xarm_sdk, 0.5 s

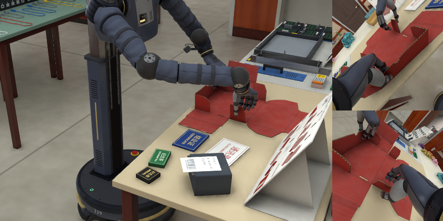R 604 -86 854, -7 7 -99, 2 100 7, 40, tips 15 19 124, 21 74 126, 4 74 125, -13 74 121, -28 77 109. L 417 87 844, 1 0 -100, -97 24 -1, 0, tips 15 -39 124, 21 -51 126, 5 -49 123, -12 -46 121, -28 -49 110. Base. Camera 1098 -1535 1624, -44 77 -46, 87 50 1
right.set_servo_cartesian([604.2, -86.0, 853.5, 175.8, -4.2, 179.2])
right.set_gripper_position(353)
right.move_thumb(15.2, 19.3, 124.4)
right.move_index(20.7, 74.1, 125.6)
right.move_middle(4.0, 74.3, 125.2)
right.move_ring(-12.5, 74.4, 121.4)
right.move_little(-27.7, 76.8, 108.9)
left.set_servo_cartesian([417.5, 86.6, 843.6, -179.5, 0.0, -104.1])
left.set_gripper_position(0)
left.move_thumb(15.2, -38.6, 123.7)
left.move_index(20.7, -51.5, 125.7)
left.move_middle(4.6, -49.2, 122.9)
left.move_ring(-12.4, -45.7, 121.4)
left.move_little(-27.9, -48.9, 109.6)
base.move(0.0, 0.0, 0.0)

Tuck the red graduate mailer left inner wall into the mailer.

right.set_servo_cartesian([606.5, -85.4, 851.4, 176.0, -6.0, 179.3])
right.set_gripper_position(307)
right.move_thumb(15.2, 23.3, 124.3)
right.move_index(20.7, 69.1, 125.6)
right.move_middle(4.1, 70.2, 125.2)
right.move_ring(-12.5, 70.4, 121.4)
right.move_little(-27.7, 71.8, 108.9)
left.set_servo_cartesian([416.8, 87.3, 837.4, -179.9, -0.1, -104.4])
left.set_gripper_position(5)
left.move_thumb(15.1, -67.9, 109.5)
left.move_index(18.5, -24.8, 110.8)
left.move_middle(4.1, -44.5, 120.8)
left.move_ring(-12.0, -44.8, 120.8)
left.move_little(-27.8, -48.8, 109.5)
